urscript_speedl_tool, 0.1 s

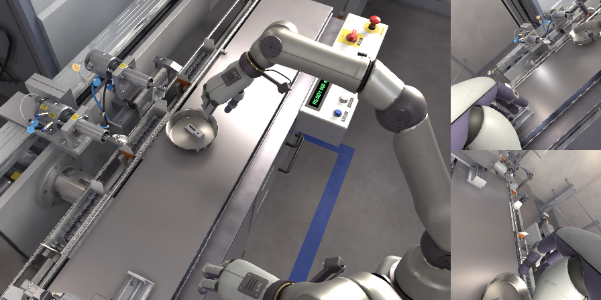R 13 789 656, -16 98 15, -87 -6 -49, 18, tips 16 23 136, 25 79 138, 5 36 98, -11 31 88. L 61 732 190, 0 100 0, 83 0 -56, 106, tips 17 12 136, 28 -115 137, 5 -116 138, -18 -116 134. Camera 958, 3 82 56, 100 -4 0

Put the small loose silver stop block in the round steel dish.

halt
